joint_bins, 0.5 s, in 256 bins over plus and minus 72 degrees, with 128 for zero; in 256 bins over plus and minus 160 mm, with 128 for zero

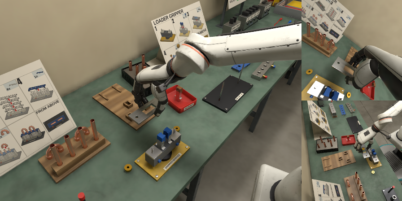R joints 0 -6 119 -28 37 18, 592 -18 175, 2 -1 -100, 96 -27 2, 46, tips 21 34 176, 33 101 178, 8 101 178, -15 61 79, -31 60 73. Torso joints 430. Base. Camera 314 508 724, 35 -67 -66, -88 -47 1

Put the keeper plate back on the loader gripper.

116 108 151 115 129 149 58 128 128 128 128 128 128 128 128 128 128 128 128 128 128 128 128 128 128 128
